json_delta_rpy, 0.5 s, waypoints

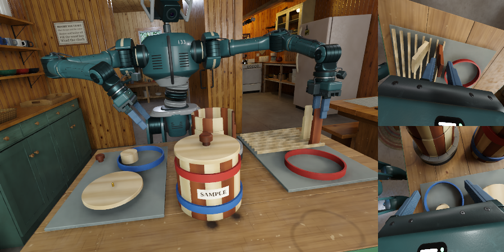R 441 -118 171, -1 55 -84, 100 1 0, 110. L 482 519 138, 0 0 -100, 100 1 0, 28. Base. Camera 1155 -17 372, -95 7 -32, 10 99 -8

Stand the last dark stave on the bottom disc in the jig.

{"right": {"position": {"x": 0.0, "y": 0.0, "z": 0.1}}, "left": {"position": {"x": 0.1, "y": 0.0, "z": -2.8}, "rotation": {"roll": 0.0, "pitch": -0.1, "yaw": 0.0}, "grip": 0.00}, "base": {"forward": 0.0, "left": -0.2, "turn_left": 0.0}}
